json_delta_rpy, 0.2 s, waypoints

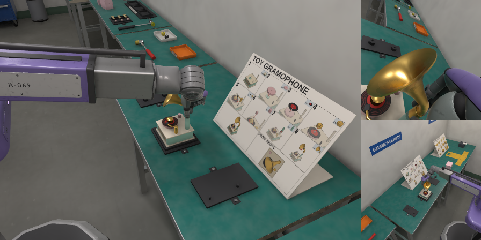R 672 -42 132, -3 9 -100, 61 79 5, 10, tips 15 35 122, 24 61 123, 6 58 122, -8 29 64, -17 30 57. Base. Camera 334 -717 692, 33 71 -62, 91 -42 -1

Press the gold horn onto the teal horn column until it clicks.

{"arm": {"position": {"x": -0.6, "y": 0.0, "z": -7.2}, "rotation": {"roll": -1.7, "pitch": -0.5, "yaw": -0.2}, "grip": 0.00, "thumb": {"thumb_x": 0.8, "thumb_y": 8.4, "thumb_z": -2.6}, "index": {"index_x": -0.7, "index_y": -4.2, "index_z": -0.9}, "middle": {"middle_x": -0.2, "middle_y": -3.3, "middle_z": -1.3}, "ring": {"ring_x": -0.2, "ring_y": 0.1, "ring_z": -1.4}, "little": {"little_x": 0.5, "little_y": 0.0, "little_z": 0.6}}, "base": {"forward": -0.1, "left": 0.0, "turn_left": 0.0}}
